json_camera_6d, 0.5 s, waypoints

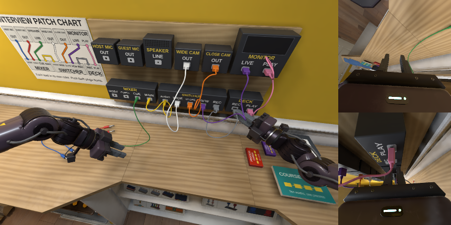R 283 7 597, -59 -56 59, 0 72 69, 11. L -190 155 583, 60 46 65, -41 -52 75, 31. Base. Head -2 44. Camera 656, 0 -72 -70
{"right": {"position": [0.283, 0.007, 0.597], "rotation": [0.810, -0.409, 0.420, 0.004, 0.720, 0.693], "gripper": 0.011}, "left": {"position": [-0.190, 0.155, 0.583], "rotation": [-0.689, 0.714, 0.123, -0.410, -0.524, 0.747], "gripper": 0.031}, "base": [0.000, 0.000, 0.000], "head": [-0.042, 0.768]}

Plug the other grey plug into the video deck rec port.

{"right": {"position": [0.284, 0.002, 0.601], "rotation": [0.811, -0.408, 0.420, 0.004, 0.721, 0.693], "gripper": 0.000}, "left": {"position": [-0.190, 0.155, 0.583], "rotation": [-0.689, 0.714, 0.123, -0.410, -0.524, 0.747], "gripper": 0.031}, "base": [0.000, 0.000, 0.000], "head": [-0.042, 0.768]}
